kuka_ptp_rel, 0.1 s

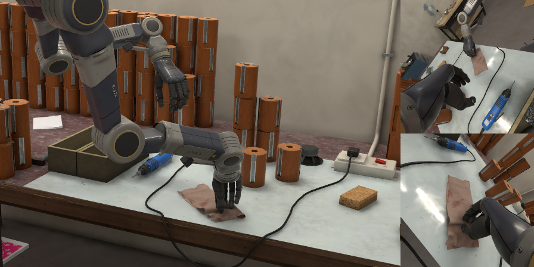R joints -14 23 6 50 36 -53 -76, 510 -26 15, 6 0 -100, 41 91 3, 9, tips 15 35 123, 21 58 125, 4 60 125, -13 55 122, -28 57 109. L joints 64 46 -63 77 76 -89 -73, 470 295 216, 0 0 -100, -29 96 0, 40, tips 15 -19 125, 21 -74 126, 4 -74 125, -12 -75 122, -28 -77 109. Torso joints 636. Camera -196 -1437 718, 39 87 -30, 92 -40 4

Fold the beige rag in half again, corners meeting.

R: PTP_REL {A1 -0.95, A2 -3.40, A3 0.29, A4 4.09, A5 -1.51, A6 2.07, A7 4.81}
R: GRIP(10.9)
R: SET_thumb({thumb_x -0.1, thumb_y -1.0, thumb_z 0.0})
L: GRIP(40.1)
